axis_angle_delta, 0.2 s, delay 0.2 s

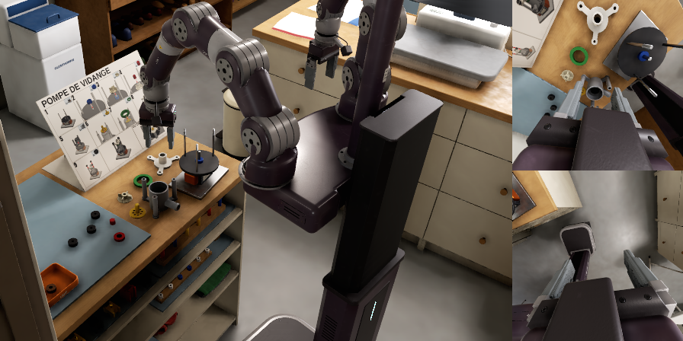R 278 -306 310, 0 0 -100, 0 -100 0, 94. L 496 147 177, -1 -1 -100, -78 -62 1, 56. Base. Camera -577 998 1159, 50 -60 -62, -74 -67 6

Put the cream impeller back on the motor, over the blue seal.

right position: 0.0 0.0 0.0
left position: 2.8 7.8 -5.5; rotation: 0.09 -0.04 -0.99 6.3
base: 0.0 0.0 0.0
